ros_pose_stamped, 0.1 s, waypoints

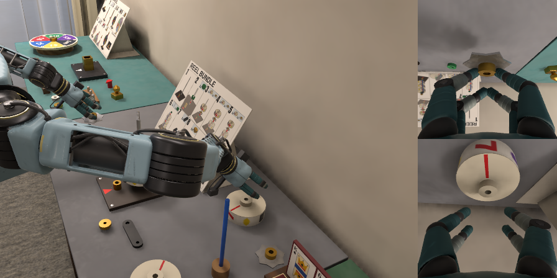R 600 -334 105, 68 -9 -73, 14 99 0, 55, tips 18 -36 131, 19 36 131, -19 35 131, -19 -35 131. L 466 303 109, 66 -16 -73, 24 97 1, 23, tips 19 18 130, 19 -21 131, -19 -6 126, -19 6 126. Base. Camera -70 -842 768, 59 61 -53, 74 -67 5
right_pose: {position: {x: 0.6002, y: -0.3338, z: 0.1055}, orientation: {x: 0.063, y: 0.928, z: -0.025, w: 0.366}}
right_gripper: {position: 0.0552}
right_thumb: {thumb_x: 0.0183, thumb_y: -0.0356, thumb_z: 0.1311}
right_index: {index_x: 0.0186, index_y: 0.0358, index_z: 0.1307}
right_middle: {middle_x: -0.0186, middle_y: 0.0351, middle_z: 0.1311}
right_ring: {ring_x: -0.0186, ring_y: -0.0350, ring_z: 0.1310}
left_pose: {position: {x: 0.4655, y: 0.3035, z: 0.1091}, orientation: {x: 0.115, y: 0.924, z: -0.042, w: 0.362}}
left_gripper: {position: 0.0229}
left_thumb: {thumb_x: 0.0190, thumb_y: 0.0185, thumb_z: 0.1301}
left_index: {index_x: 0.0186, index_y: -0.0206, index_z: 0.1306}
left_middle: {middle_x: -0.0186, middle_y: -0.0057, middle_z: 0.1264}
left_ring: {ring_x: -0.0186, ring_y: 0.0057, ring_z: 0.1262}
base: {forward: 0.0000, left: 0.0000, turn_left: 0.000}

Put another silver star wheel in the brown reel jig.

right_pose: {position: {x: 0.6001, y: -0.3340, z: 0.1055}, orientation: {x: 0.063, y: 0.928, z: -0.025, w: 0.366}}
right_thumb: {thumb_x: 0.0186, thumb_y: -0.0349, thumb_z: 0.1310}
right_index: {index_x: 0.0186, index_y: 0.0356, index_z: 0.1307}
right_middle: {middle_x: -0.0186, middle_y: 0.0347, middle_z: 0.1312}
right_ring: {ring_x: -0.0186, ring_y: -0.0345, ring_z: 0.1309}
left_pose: {position: {x: 0.4952, y: 0.2396, z: 0.1600}, orientation: {x: 0.179, y: 0.913, z: -0.070, w: 0.361}}
left_gripper: {position: 0.0084}
left_thumb: {thumb_x: 0.0188, thumb_y: 0.0035, thumb_z: 0.1245}
left_index: {index_x: 0.0186, index_y: 0.0047, index_z: 0.1203}
left_middle: {middle_x: -0.0186, middle_y: 0.0041, middle_z: 0.1209}
left_ring: {ring_x: -0.0186, ring_y: -0.0040, ring_z: 0.1207}
base: {forward: 0.0000, left: -0.0007, turn_left: 0.000}
